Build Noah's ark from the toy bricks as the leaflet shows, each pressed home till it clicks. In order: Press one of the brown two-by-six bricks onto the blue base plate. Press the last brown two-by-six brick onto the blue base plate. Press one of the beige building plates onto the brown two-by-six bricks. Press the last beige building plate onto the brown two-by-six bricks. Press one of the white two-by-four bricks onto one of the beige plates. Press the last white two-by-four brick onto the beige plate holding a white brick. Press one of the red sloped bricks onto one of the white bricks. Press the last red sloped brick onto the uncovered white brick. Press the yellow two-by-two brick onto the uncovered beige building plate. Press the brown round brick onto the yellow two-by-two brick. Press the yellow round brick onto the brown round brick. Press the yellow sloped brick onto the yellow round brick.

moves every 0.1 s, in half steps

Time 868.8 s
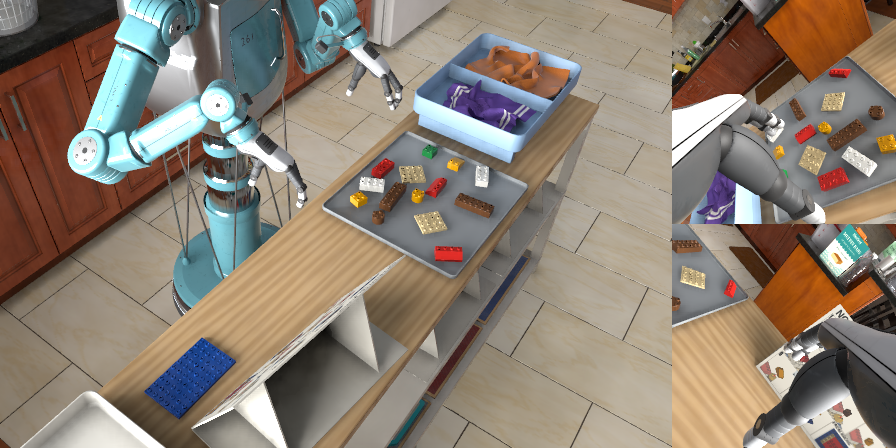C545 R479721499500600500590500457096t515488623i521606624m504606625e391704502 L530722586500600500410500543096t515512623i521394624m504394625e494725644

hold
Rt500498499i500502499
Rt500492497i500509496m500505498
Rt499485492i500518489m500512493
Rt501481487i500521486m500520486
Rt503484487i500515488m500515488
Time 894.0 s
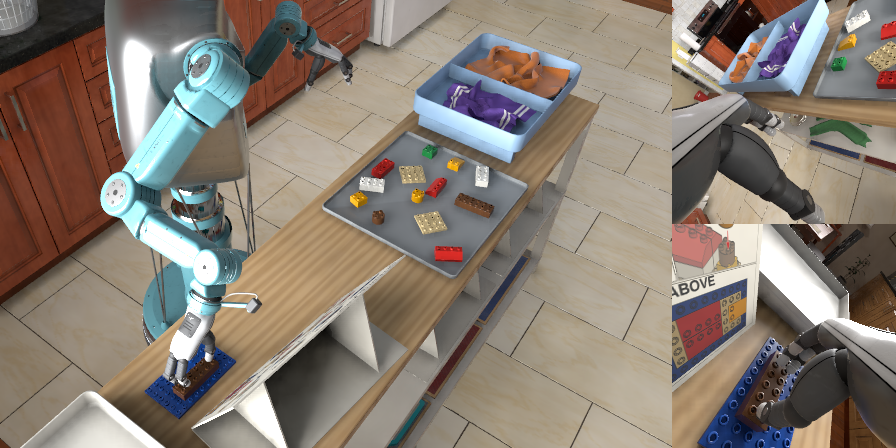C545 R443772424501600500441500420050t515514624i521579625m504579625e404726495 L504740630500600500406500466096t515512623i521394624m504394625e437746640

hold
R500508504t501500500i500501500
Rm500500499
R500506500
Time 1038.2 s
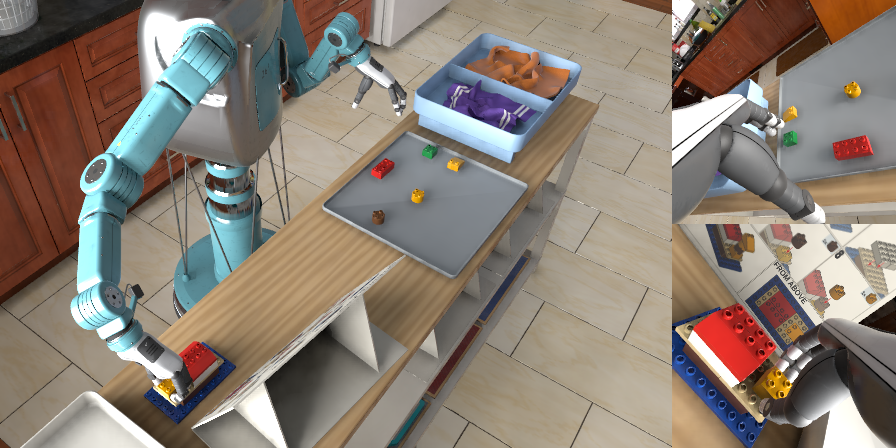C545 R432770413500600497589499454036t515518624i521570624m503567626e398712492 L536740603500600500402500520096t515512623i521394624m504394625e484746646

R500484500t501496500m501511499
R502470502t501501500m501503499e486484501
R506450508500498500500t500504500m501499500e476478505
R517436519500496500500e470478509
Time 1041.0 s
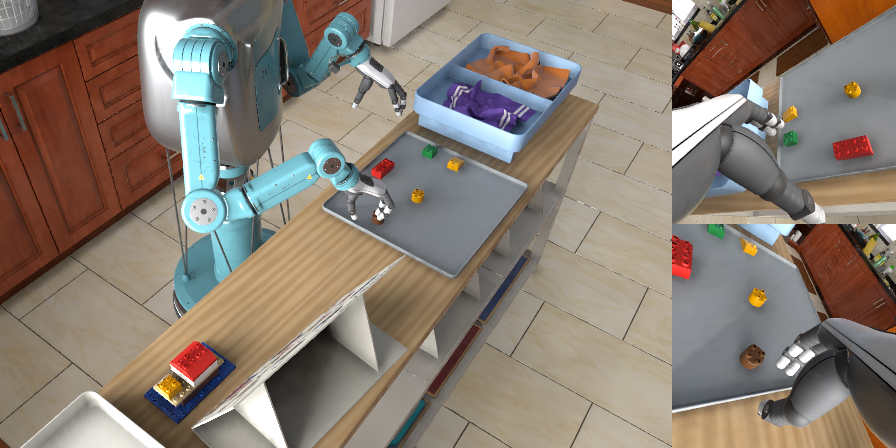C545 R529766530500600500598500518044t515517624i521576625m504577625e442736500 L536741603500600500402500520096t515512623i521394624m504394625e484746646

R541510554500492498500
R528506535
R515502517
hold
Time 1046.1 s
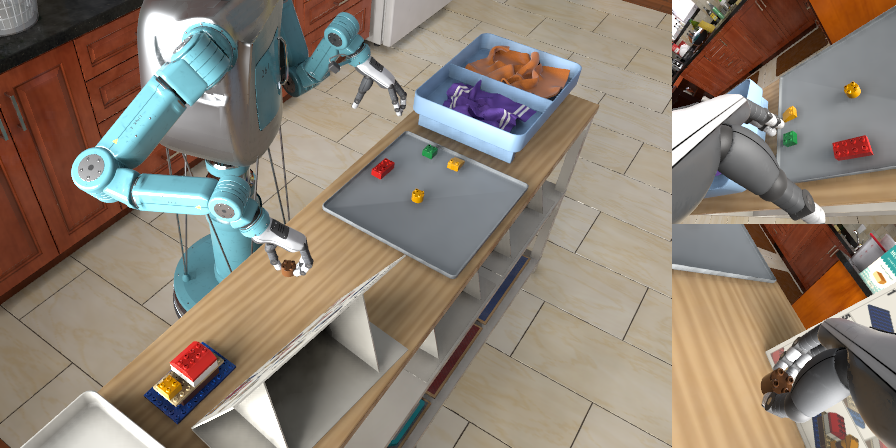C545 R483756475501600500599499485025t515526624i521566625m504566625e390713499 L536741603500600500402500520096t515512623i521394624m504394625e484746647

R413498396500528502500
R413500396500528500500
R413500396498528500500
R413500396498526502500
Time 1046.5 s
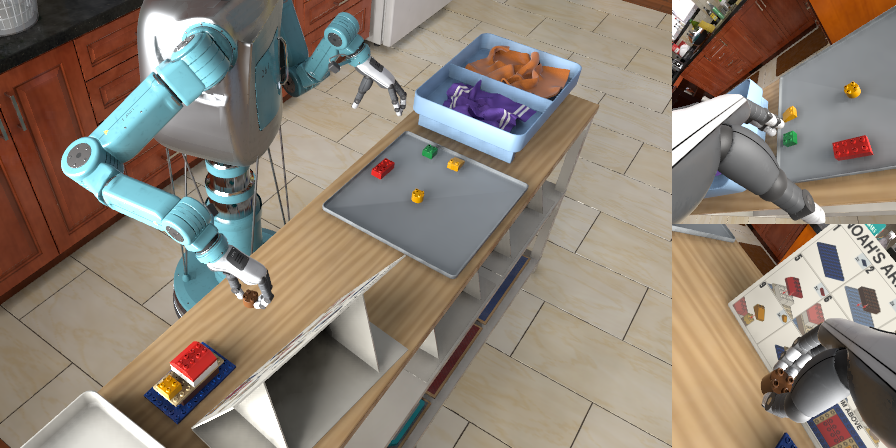C545 R465755454501600500594499466025t515526624i521566625m504566625e385711504 L536741603500600500402500520096t515512623i521394624m504394625e484746647

R413504396500526502500
R415504396500524502500
R415504396498524502500
R419504400498522500500
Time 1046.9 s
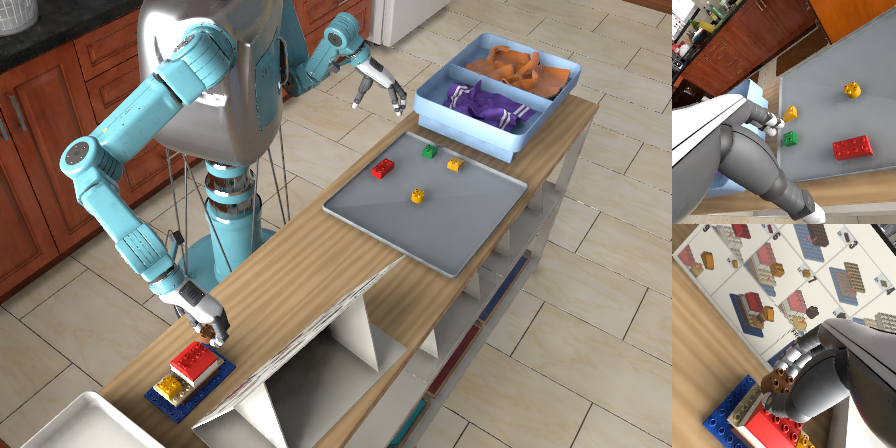C545 R447756432500600501586500450025t515526624i521566625m504566625e386710501 L536741603500600500402500520096t515512623i521394624m504394625e484746647

R430504411498518500500
R442502427498514502500
R457502448498510502500
R470502465498508502500
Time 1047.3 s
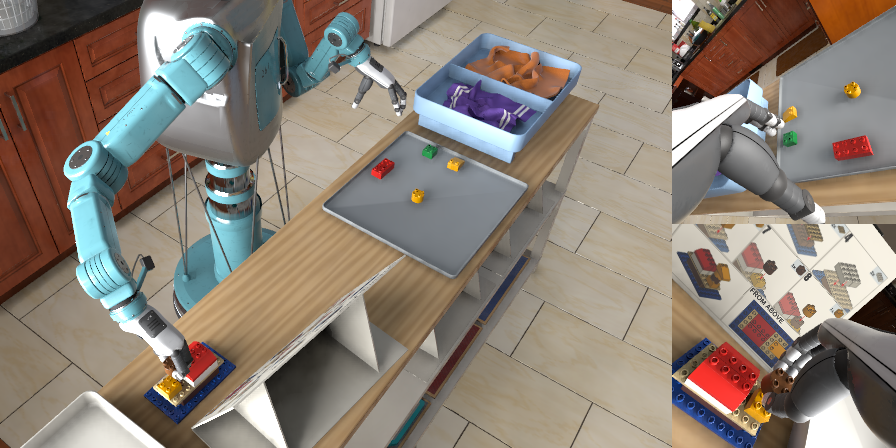C545 R434756416501600500581500441025t515526624i521566625m504566625e390708496 L536741603500600500402500520096t515512623i521394624m504394625e484746647

R485502483
hold
hold
hold
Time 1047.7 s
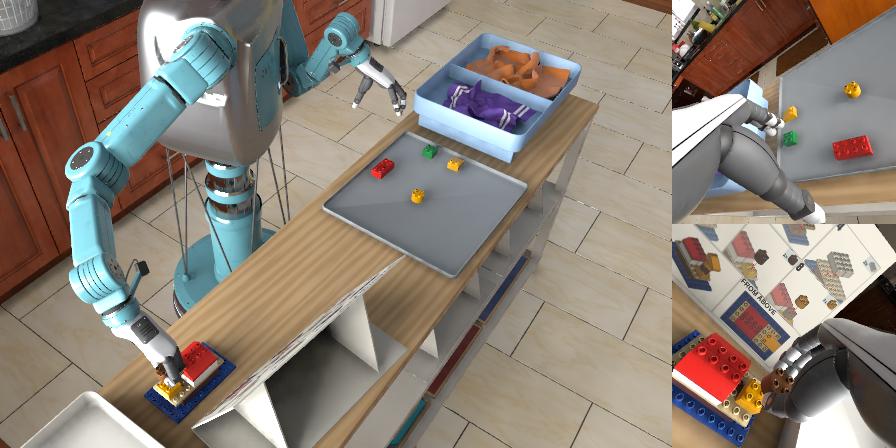C545 R432756414500600500579500439025t515526624i521566625m504566625e391708495 L536741603500600500402500520096t515512623i521394624m504394625e484746647

hold
R500508500
R500518500500500498500
R498526500t500509498i500493498
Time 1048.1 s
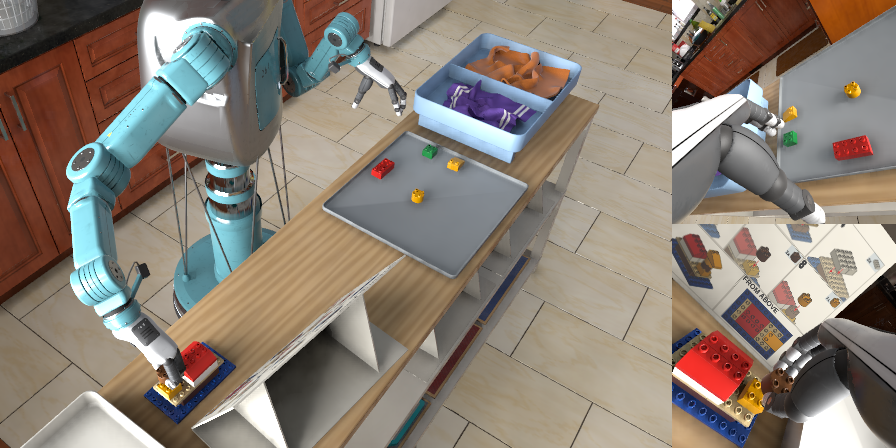C545 R432759414501600500580499439025t515526624i521566625m504566625e391708495 L536741603500600500402500520096t515512623i521394624m504394625e484746647

R498530502500502496500
R498528502
R498526502500500498500
R500518500
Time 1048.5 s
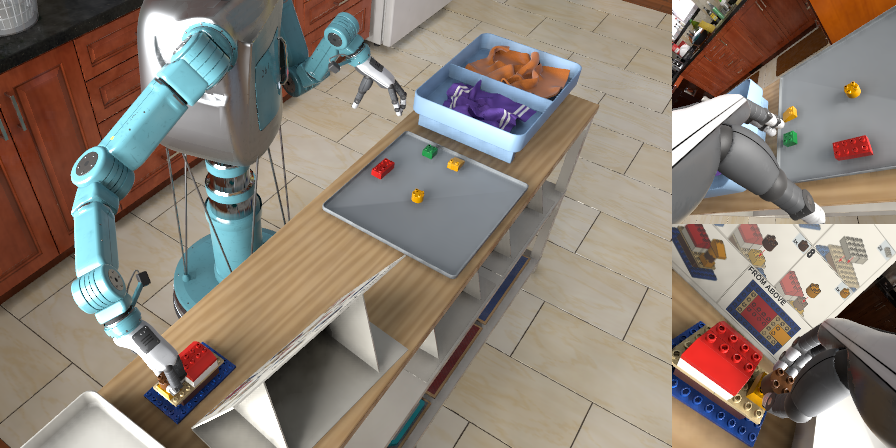C545 R432765414502600500579498439025t514526624i521566625m504566625e393711496 L536741603500600500402500520096t515512623i521394624m504394625e484746647

R500510500
R500504500
R498504500
hold
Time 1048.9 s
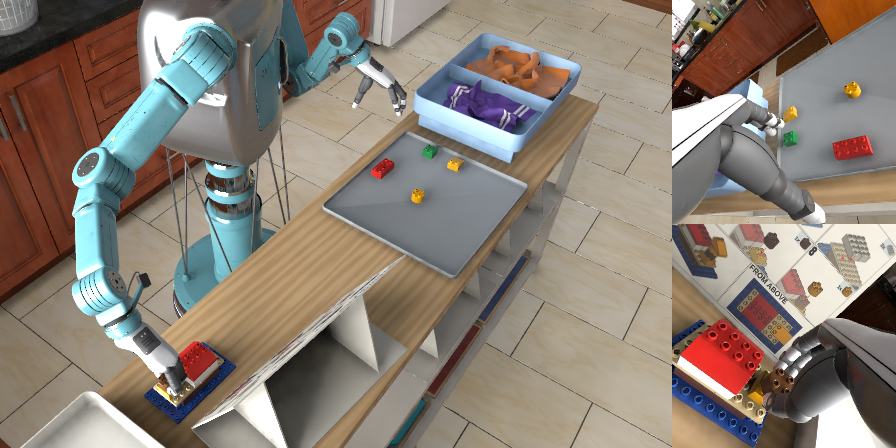C545 R432765414503600499579498439025t515526624i521566625m504566625e393712496 L536740603500600500402500520096t515512623i521394624m504394625e484746647

hold
R498504500t501512497i500491498m500496499
R498508500t502522494i499485496m500493498
R498510500t503528491i499481494m500491497
R498514502
R498518502t502529490i499480493m501491497
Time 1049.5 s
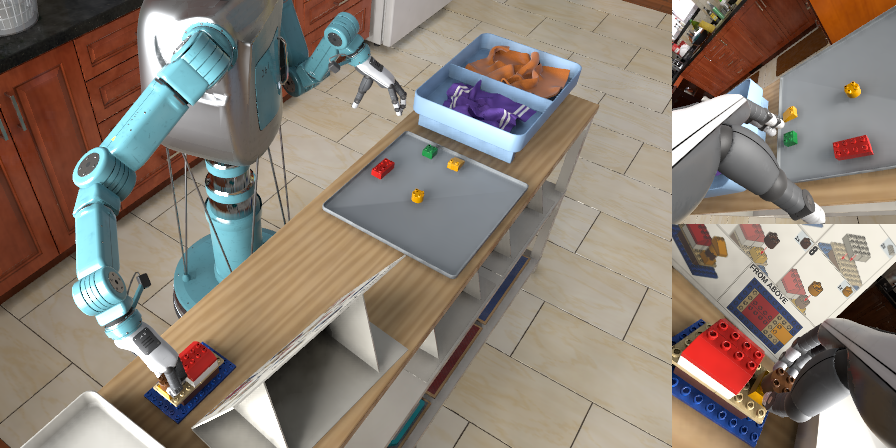C545 R432765414503600499579497439024t515527624i521565625m503565625e393712496 L536741603500600500402500520096t515512623i521394624m504394625e484746647

R498522502
R496522502
R496524502
hold
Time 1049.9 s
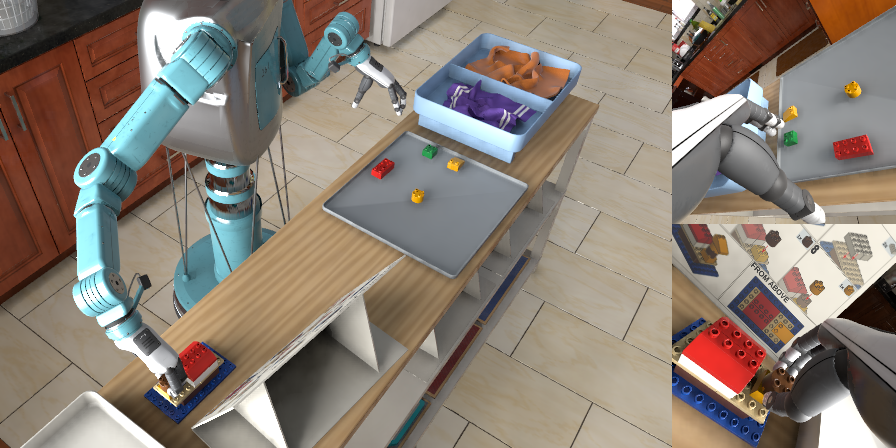C545 R432766414503600499579497439023t514527624i521565625m504565625e394713496 L536741604500600500402500520096t515512623i521394624m504394625e484746647

R496524502
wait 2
R498516500t502515496i499490497m500495498
R498508500t501500500i500499500m500499500
R498504498t500499500i500501500m500501500
Rt500499500i500502500m500502500
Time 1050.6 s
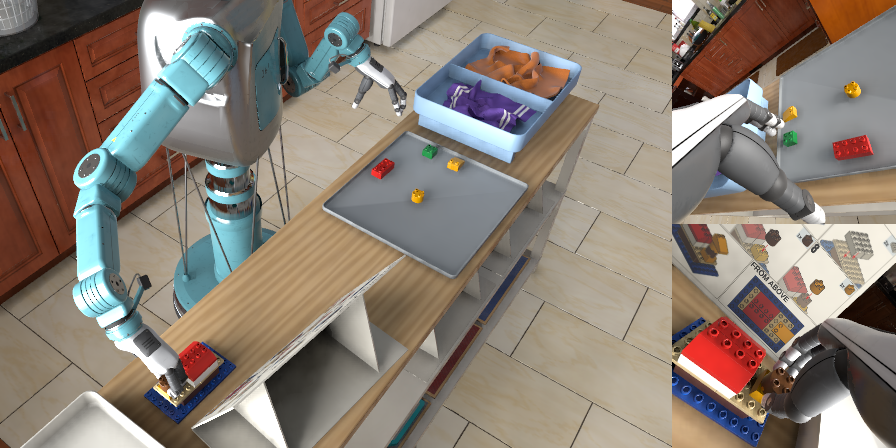C545 R432766414502600499579498439027t515524624i521567625m504566625e394712496 L536741603500600500402500520096t515512623i521394624m504394625e484746647

R500502500t499499500i500502500m500503500
Rt499498500i500502500m500503500
R500498500t500492500i500509500m500509500
R500496498i500508500
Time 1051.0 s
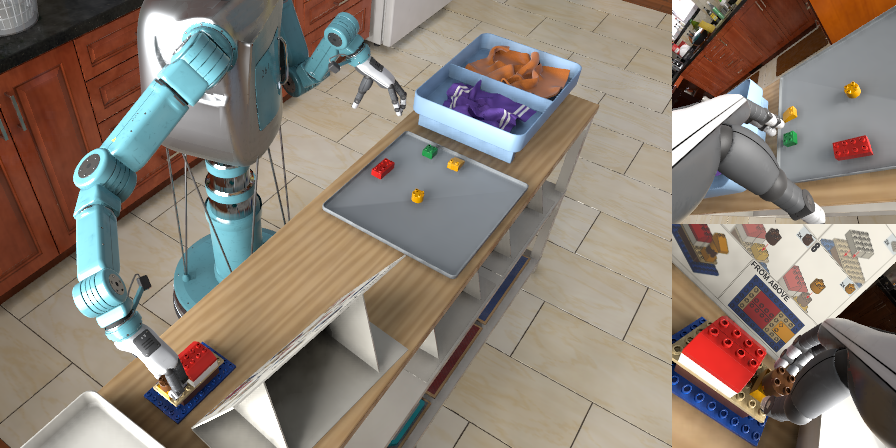C545 R431766414502600500579498439038t514520624i521573626m504573625e394712496 L536740603500600500402500520096t515512623i521394624m504394625e484746647

R500484498t501495500
R504470502e486482499
R517458515
R534454532
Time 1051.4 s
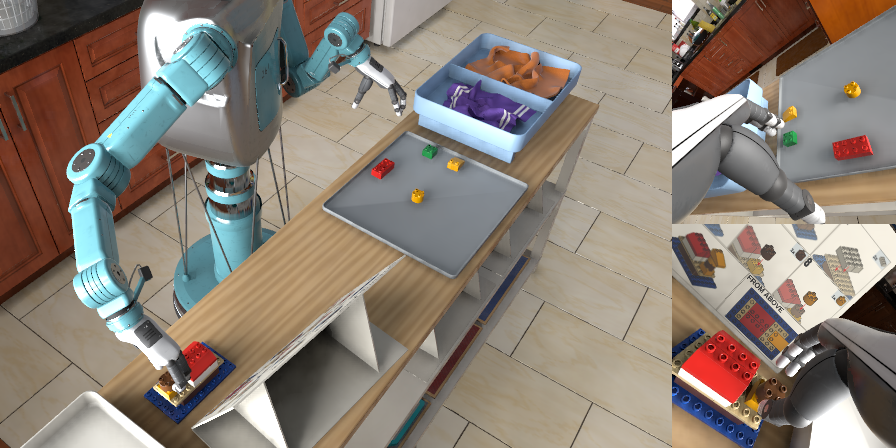C545 R434760416502600499579498439045t515517624i521577625m504576625e391710496 L536741603500600500402500520096t515512623i521394624m504394625e484746646

R559468557500498500500
R582486578502496500500
R593498592502496500500
R593502594500496500500
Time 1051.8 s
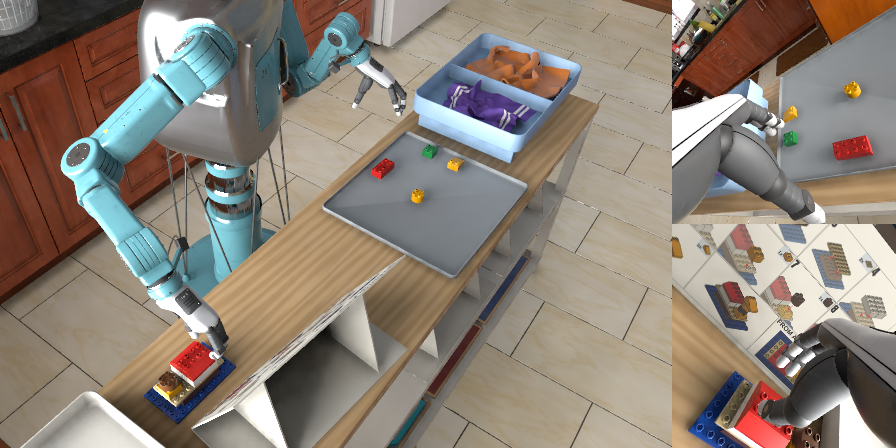C545 R450757432501600500580499441045t515517624i521577625m504576625e386710502 L536740603500600500402500520096t515512623i521394624m504394625e484746646

R593504594500496500500
R595502592502494500500
R595500594
R597498595502496498500
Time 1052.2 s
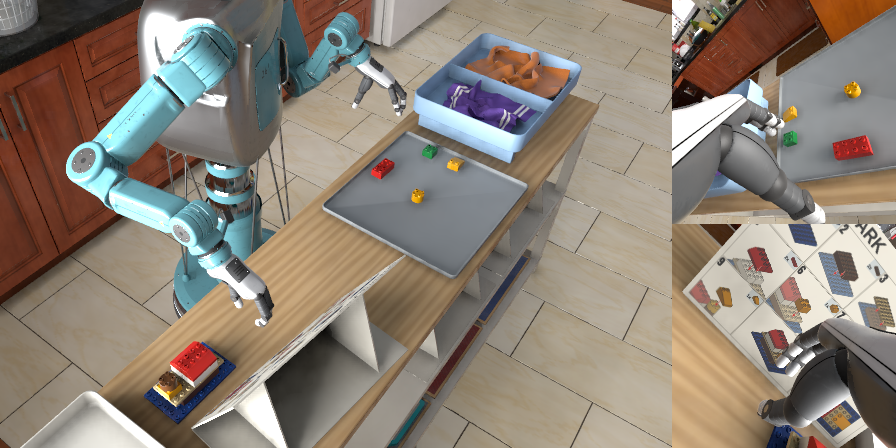C545 R470757452501600500582499443045t515517624i521577625m504576625e387714503 L536740603500600500402500520096t515512623i521394624m504394625e484746646

R595496598500494500500
R595496596500494500500
R595498594502494500500
R595500592502496500500
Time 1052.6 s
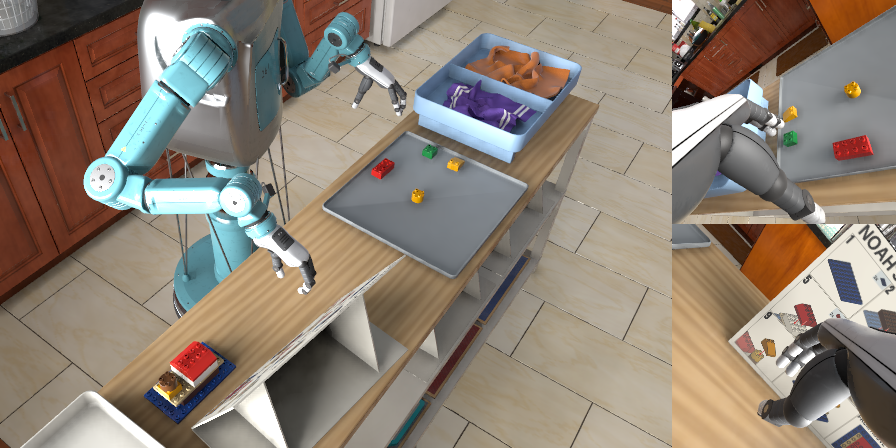C545 R490757472501600500584499446045t515517624i521577625m504576625e396719498 L536740603500600500402500520096t515512623i521394624m504394625e484746646

R593502592500496500500
R593504594500496500500
R593506596502494500500
R591508596
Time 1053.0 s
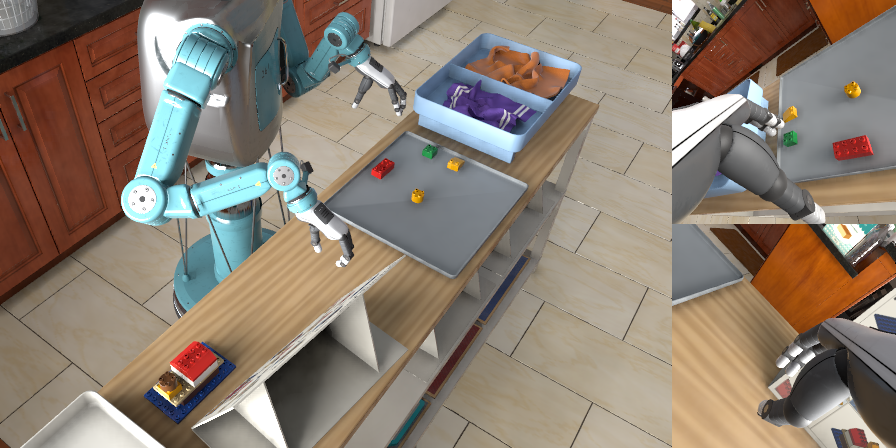C545 R509757492500600500586500449045t515517624i521577625m504576625e415724492 L536740603500600500402500520096t515512623i521394624m504394625e484746646

R589512598502496500500
R589514602502496500500
R585514606500494500500
R583514608
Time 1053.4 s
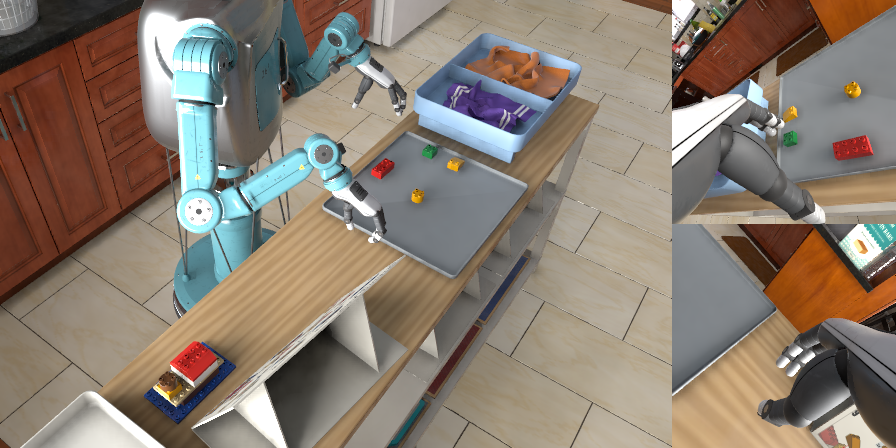C545 R527760513500600499587500451045t515517624i521577625m504576625e439735497 L536741603500600500402500520096t515512623i521394624m504394625e484746646

R583516606
R583516604
R581516602
R579516602
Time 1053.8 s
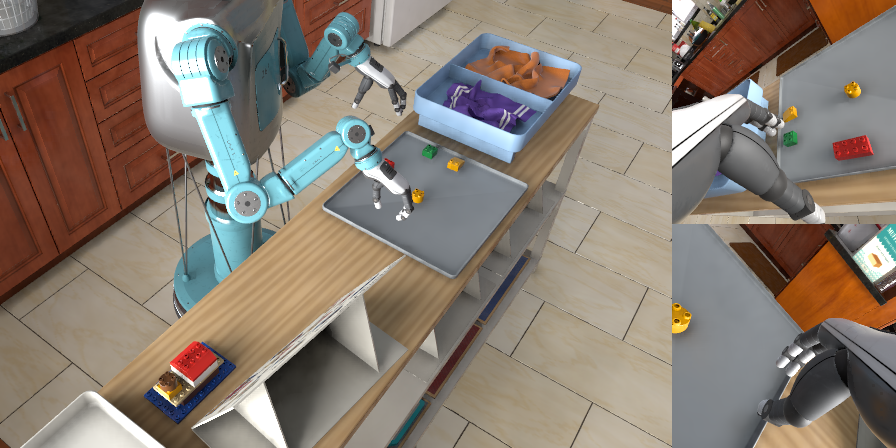C545 R544764534499600500587500451045t515517624i521577625m504576625e460741513 L536740603500600500402500520096t515512623i521394624m504394625e484746646

R577520606
R575522608e576488574
R567520595e569478555
R558516575e556478545
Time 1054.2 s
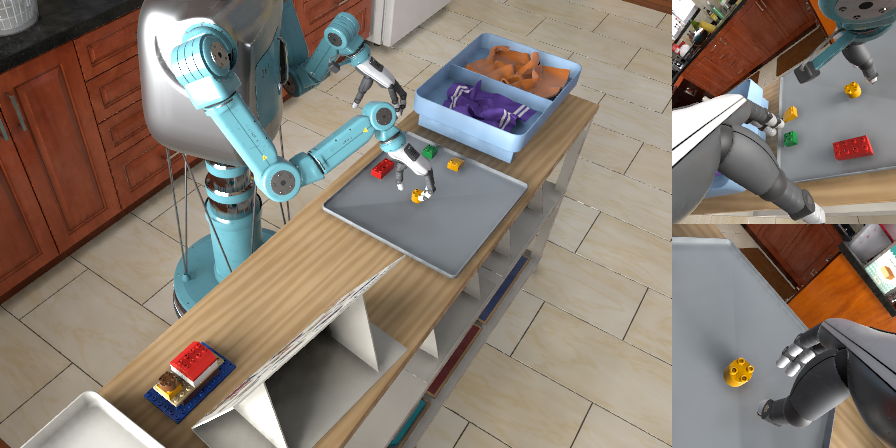C545 R559768555500600499587500451045t515517624i521577625m504576625e476739529 L536740603500600500402500520096t515512623i521394624m504394625e484746647

R541512552
R528508535
R513504517
hold
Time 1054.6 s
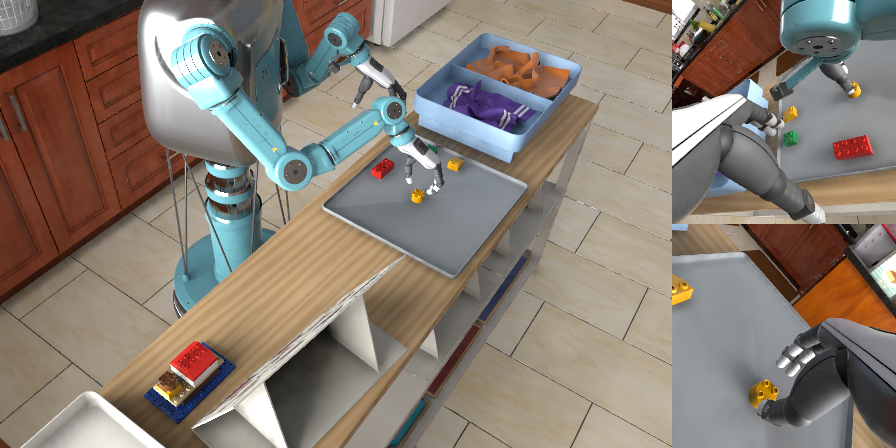C545 R564769562500600500587500451045t515517624i521577625m504576625e482736535 L536741603500600500402500520096t515512623i521394624m504394625e484746646

hold
hold
hold
R496512496
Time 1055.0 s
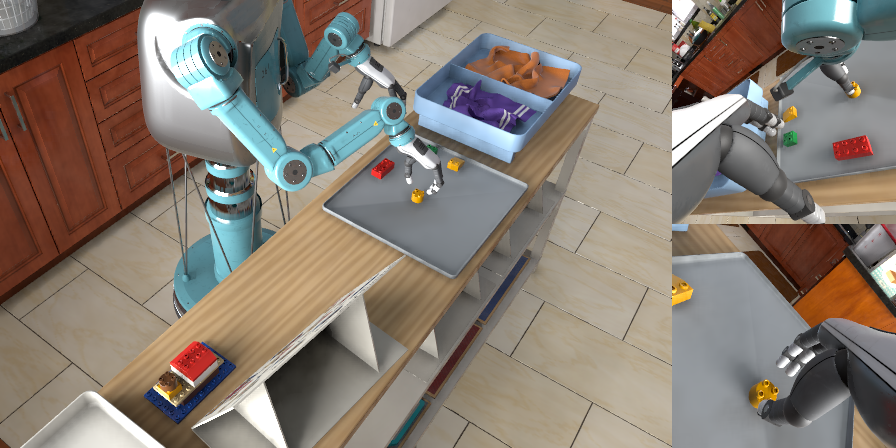C545 R564769562500600500587500451045t515517624i521577625m504576625e482737535 L536740603500600500402500520096t515512623i521394624m504394625e484746646

R494524494
R494532494
R498532496
R498526498
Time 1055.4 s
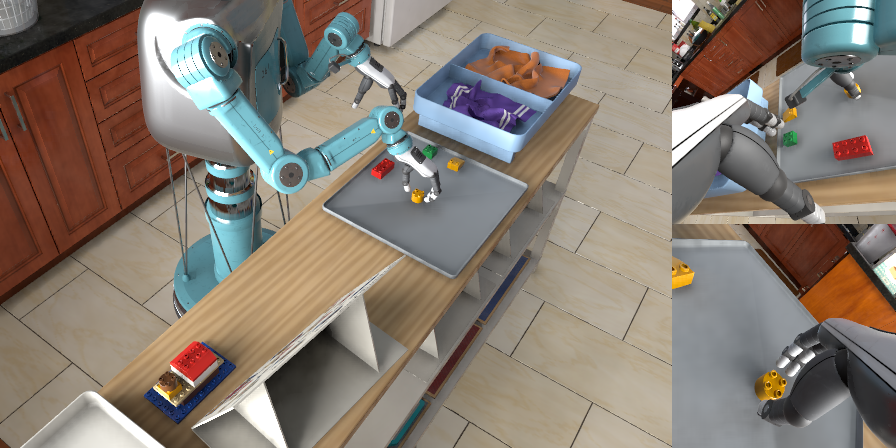C545 R563776561500600500587500451045t515517624i521577625m504576625e480738535 L536741603500600500402500520096t515512623i521394624m504394625e484746646

R498518500
R498510500
hold
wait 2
Rt500505500i500495500m500496500
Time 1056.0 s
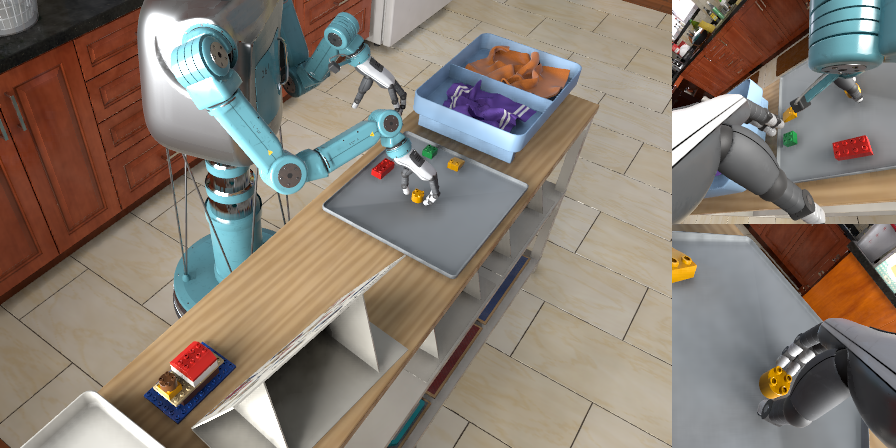C545 R563777561500600500587500451045t515517624i521577625m504576625e479739535 L536741603500600500402500520096t515512623i521394624m504394625e484746646

hold
Rt500505500i500495500m500496500
Rt500504500i500495500m500496500
Rt500503500i500495500m500496500
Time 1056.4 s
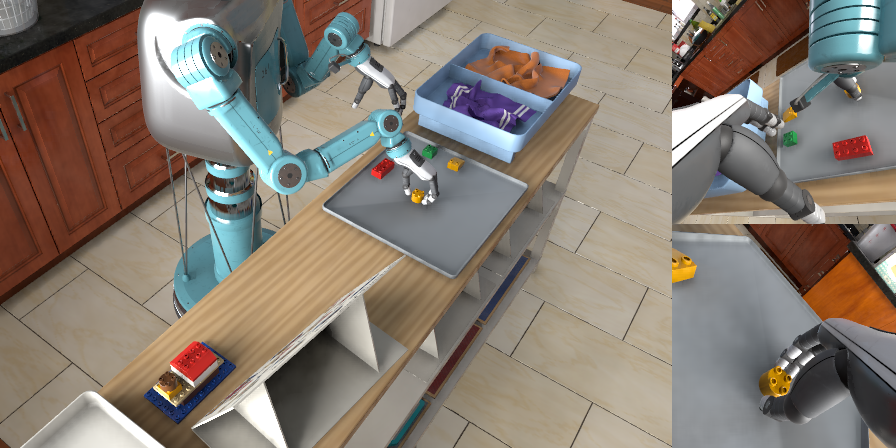C545 R563777561500600500587500451034t515522624i521571625m504571625e479739535 L536741603500600500402500520096t515512623i521394624m504394625e484746646

Rt500503500i500495500m500496500
Rt500503500i500495500m500496500
Rt500499500i500499500m500496500
Rm500496500
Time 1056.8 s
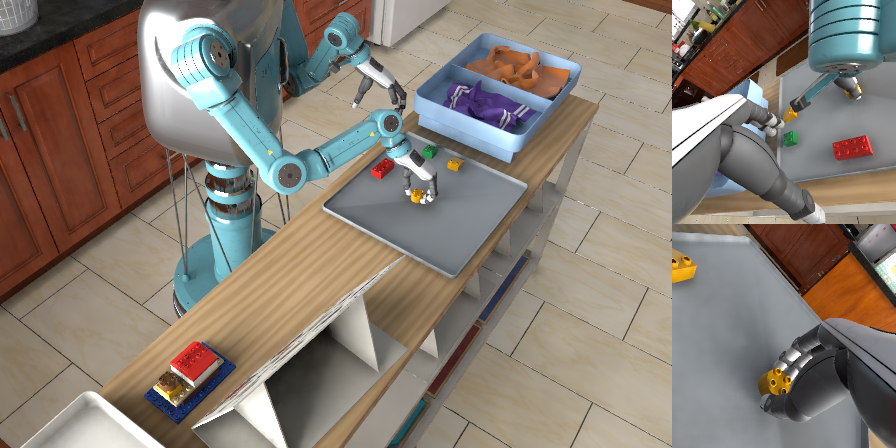C545 R563777561500600500587500451028t515524624i521567626m504567625e479739535 L536741603500600500402500520096t515512623i521394624m504394625e484746646

Rm500496500
Rm500496500
Rm500496500
Rt500503500i500498500m500501500
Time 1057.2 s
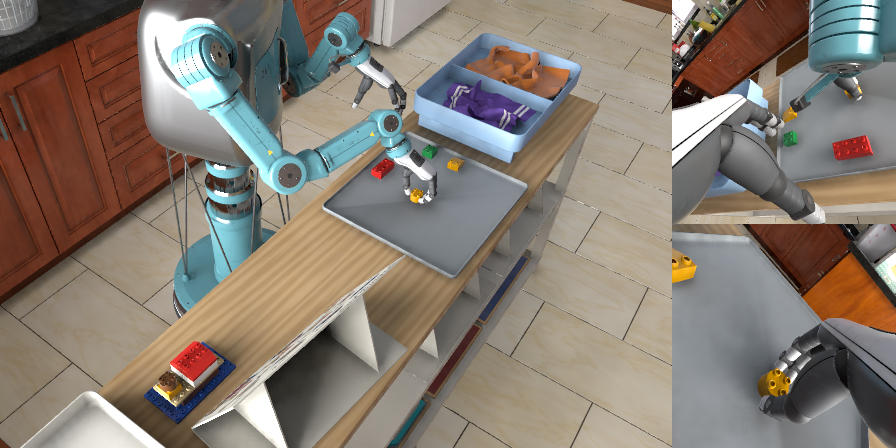C545 R563777561500600500587500451028t515522624i521567626m504562625e479739535 L536741603500600500402500520096t515512623i521394624m504394625e484746646

R500498500t500506499i500496499m501500500
R502490500
R502478500t500506499i500495499m500498499
R496460494t500507499m500497499
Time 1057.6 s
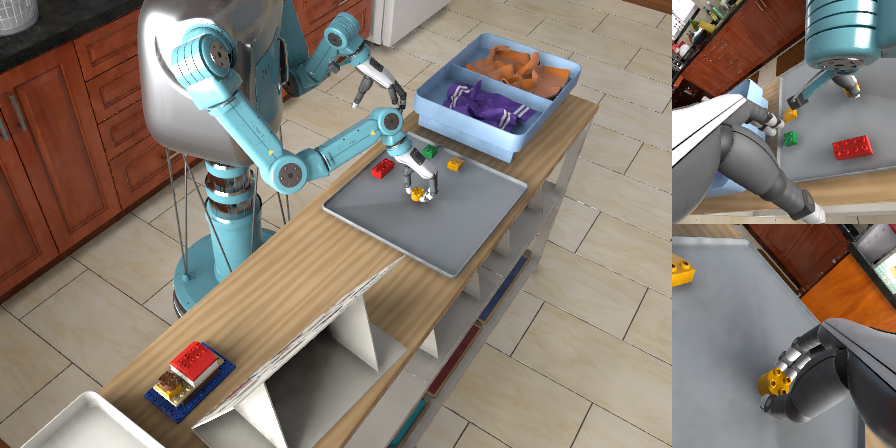C545 R563775561500600500587500451026t515523624i521566625m504563625e479738535 L536741603500600500402500520096t515512623i521394624m504394625e484746646

R487448481t500508499i499494499
R467452448500502500500t501508499
R448466412t501509498m500497499e456506426
R433480395500502500500t501510498i500493498e438508411
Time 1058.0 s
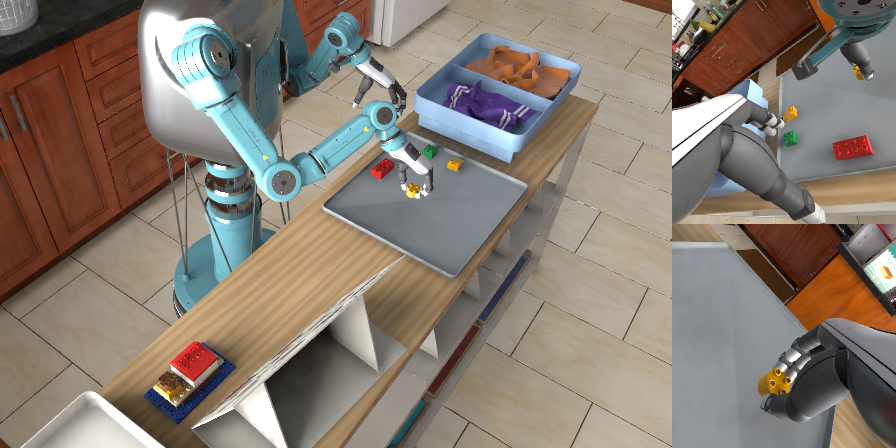C545 R559766553501600500587499451025t515524624i521566626m504563625e475739526 L536741603500600500402500520096t515512623i521394624m504394625e484746646

R425486390500502502500t501511498m500496499e424504412
R423486390500504502500e418498414
R425484390
R423486390
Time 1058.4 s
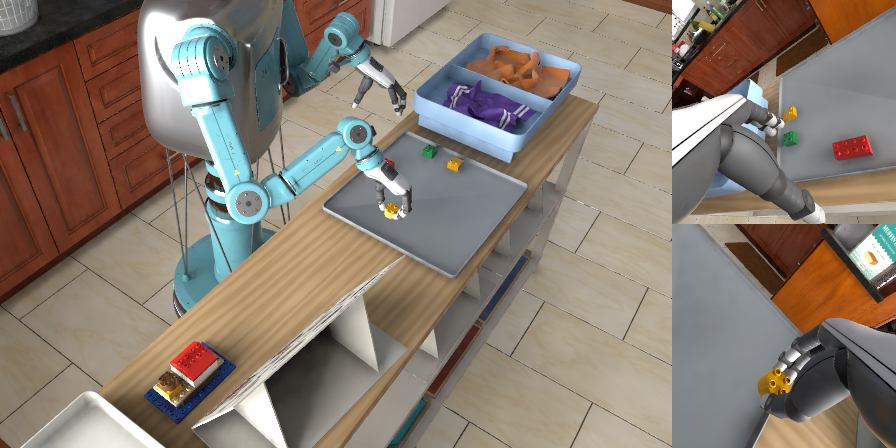C545 R541762528501600500586499449025t515524624i522565626m504562625e458738508 L536741603500600500402500520096t515512623i521394624m504394625e484746646

R421486390500502502500
R423486390500504502500
R425486392500504500500
R423488394500504500500
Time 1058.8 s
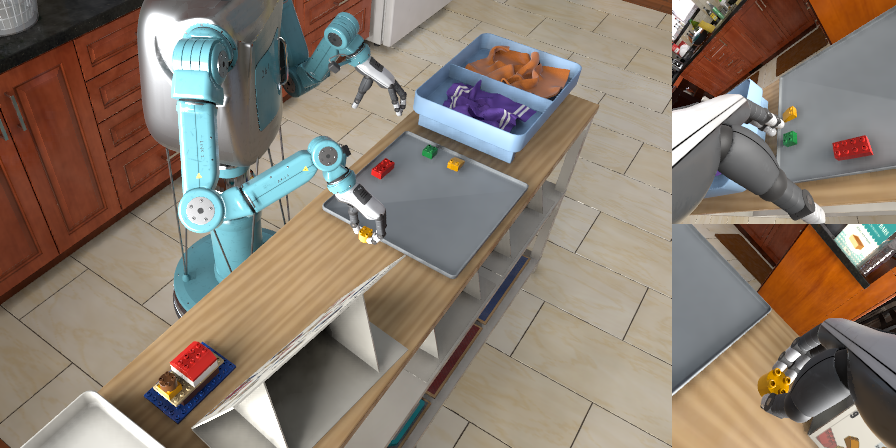C545 R527760507500600500585500448025t515524624i522565626m504562625e437730493 L536740603500600500402500520096t515512623i521394624m504394625e484746646

R419488394
R415488394
R411486396498504500500
R411490396
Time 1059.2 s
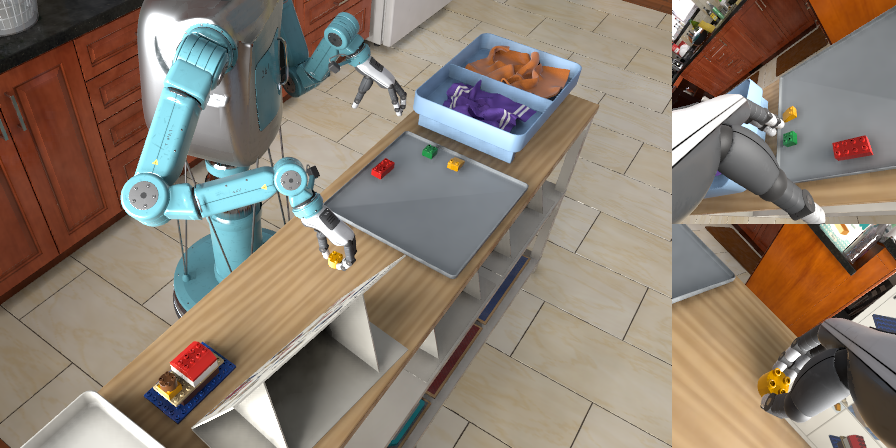C545 R508757483501600501584500446025t515524624i522565626m504562625e414716485 L536741603500600500402500520096t515512623i521394624m504394625e484746646

R411494396500504502500
R407496396500504502500
R403494401
R401494407498504500500
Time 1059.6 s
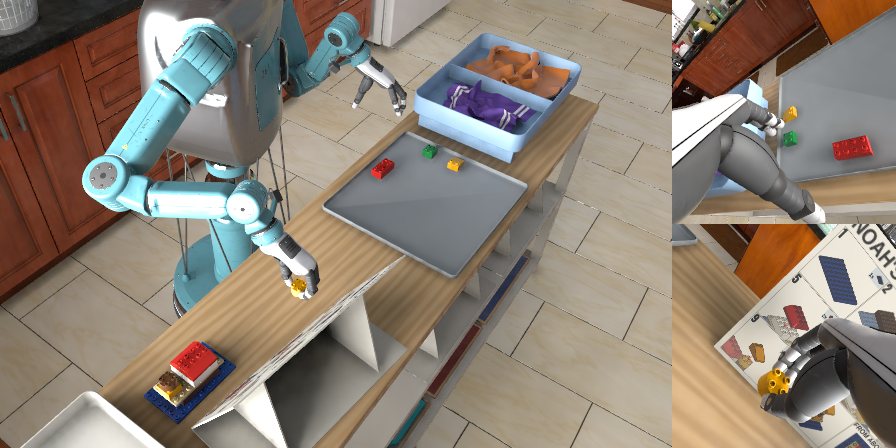C545 R488756462500600501583500445025t515524624i522565626m504562625e397712492 L536741603500600500402500520096t515512623i521394624m504394625e484746646

R402494411498504500500
R399500409498504502500
R399502409
R397502409500504500500
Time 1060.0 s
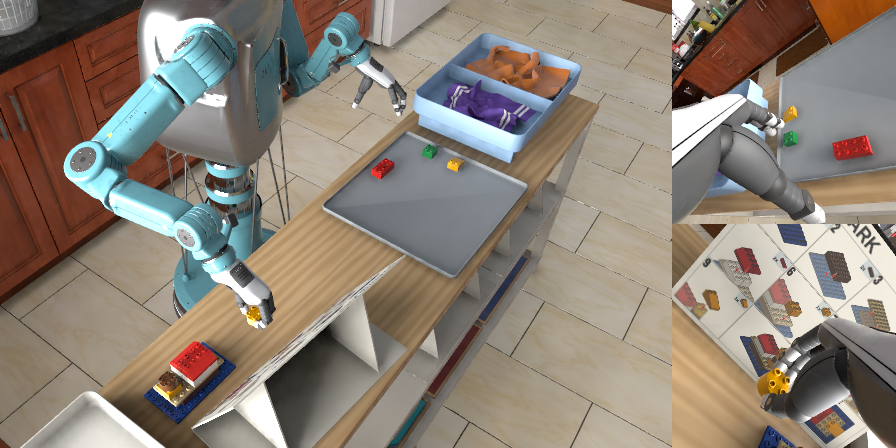C545 R467755443500600500582500443025t515524624i522565626m504562625e389708497 L536741603500600500402500520096t515512623i521394624m504394625e484746646

R396500411
R394500413
R396500417498502502500
R408500426
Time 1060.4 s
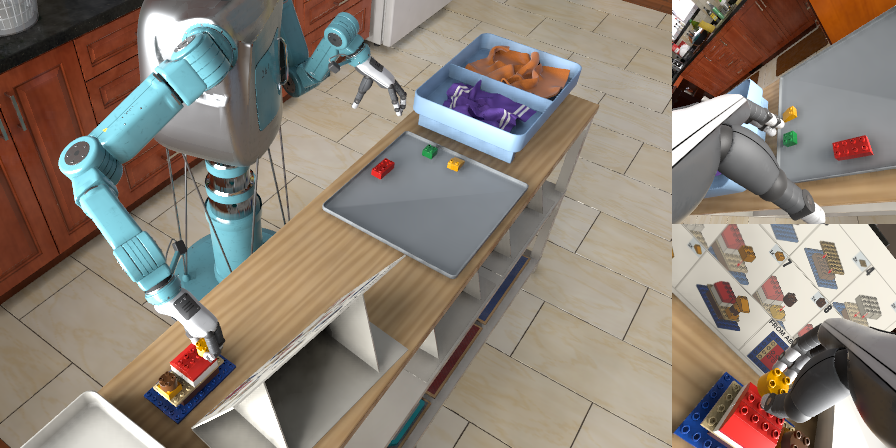C545 R445755424501600501581500441025t515524624i522565626m504562625e388706497 L536740603500600500402500520096t515512623i521394624m504394625e484746646

R425502438498502502500
R444502457
R461504474
R479502487
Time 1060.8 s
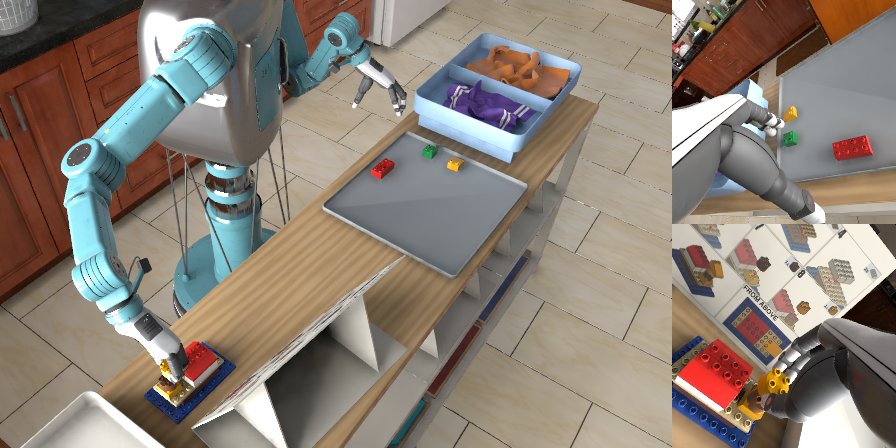C545 R433755415501600500580500440025t515524624i522565626m504562625e390705494 L536741603500600500402500520096t515512623i521394624m504394625e484746646

hold
hold
hold
R498508500500502500500
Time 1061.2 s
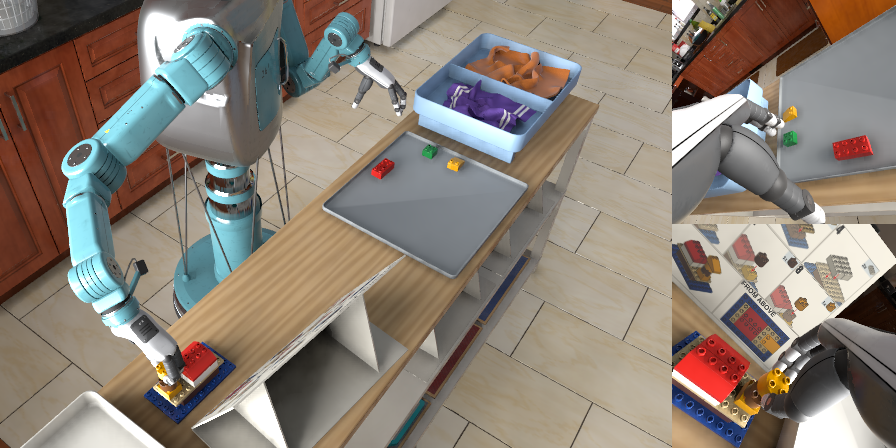C545 R432756414500600500580500440025t515524624i522565626m504562625e390705494 L536741603500600500402500520096t515512623i521394624m504394625e484746646

R496516500498502500500
R496522500498502500500
R500520500498502500500
R500516500
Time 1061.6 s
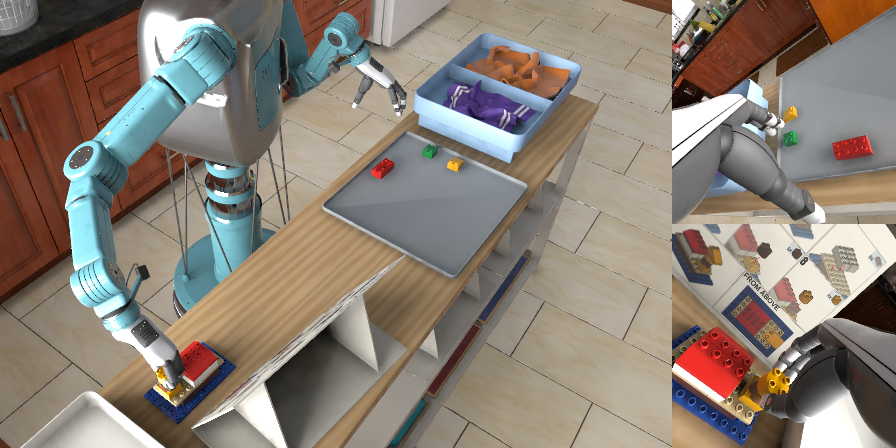C545 R432760414500600499579499439025t515524624i522565626m504562625e391707495 L536740603500600500402500520096t515512623i521394624m504394625e484746646

R500510500
hold
R498508500500500500500
hold
